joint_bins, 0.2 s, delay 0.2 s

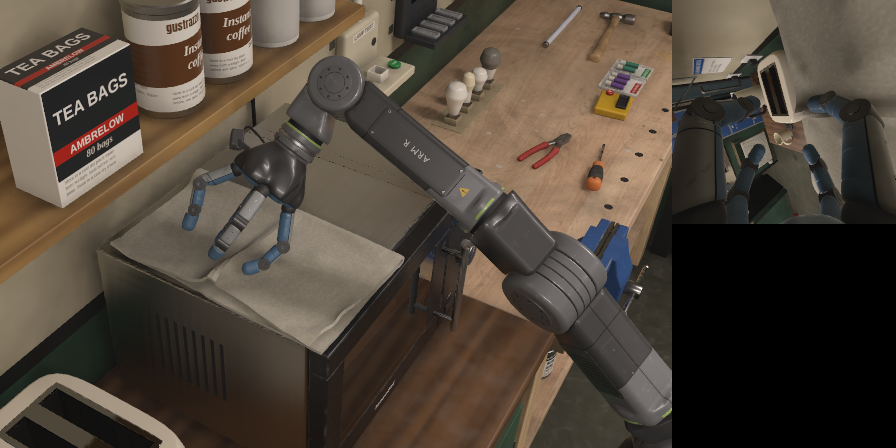R joints 19 36 -47 37 -109 -93 -16, 608 -255 365, 68 27 -69, -72 46 -52, 78, tips 0 -47 146, 47 0 147, 0 47 146, -47 0 147. Camera 702 626 1093, -21 -76 -62, -97 25 3

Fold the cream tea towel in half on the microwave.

125 128 127 136 128 134 124 162 128 127 128 129 128 128 128 129 128 127 128 128
